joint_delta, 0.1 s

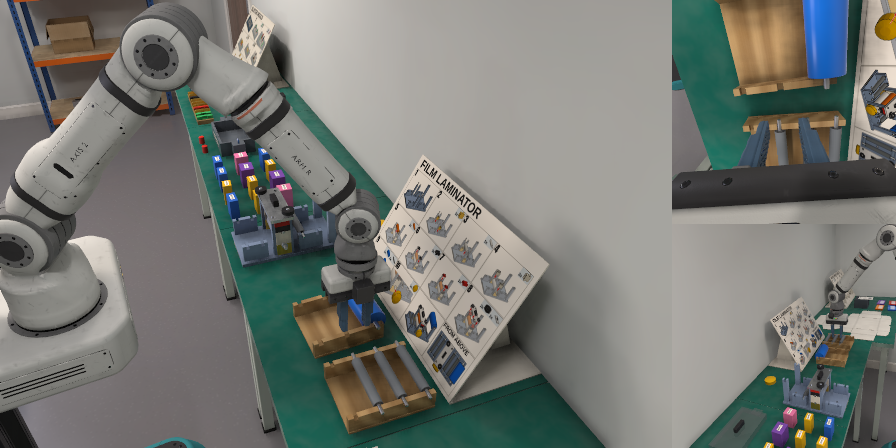R joints 26 39 104 -1 39 70, 535 -232 100, -3 1 -100, 99 -10 -3, 33. Torso joints 537. Base. Camera 205 -889 789, 35 76 -55, 90 -43 -3

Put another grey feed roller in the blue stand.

R555519480504492443500 B500500500
